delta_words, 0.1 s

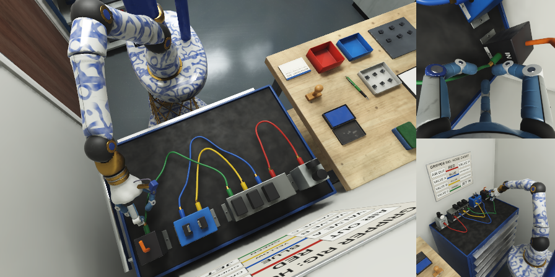R -206 724 25, 26 74 -62, -64 -35 -69, 28, tips 0 -25 133, 18 10 133, -19 11 133. Base. Camera 786, -1 94 35, 100 1 0

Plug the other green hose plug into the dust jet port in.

R left 4 up 13 away 9 tipaway 0 close 1t500503499i500500500m500500500 B500500500
